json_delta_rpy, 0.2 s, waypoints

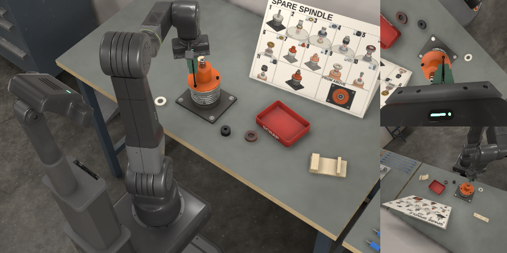R 421 131 196, 0 0 -100, -70 71 0, 4. Base. Camera -405 -671 1349, 43 45 -78, 64 -77 -9

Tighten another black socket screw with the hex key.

{"arm": {"position": {"x": 1.3, "y": -1.3, "z": -1.3}, "rotation": {"roll": -0.5, "pitch": -0.1, "yaw": -18.0}, "grip": 0.00}, "base": {"forward": -0.1, "left": 0.0, "turn_left": 0.0}}
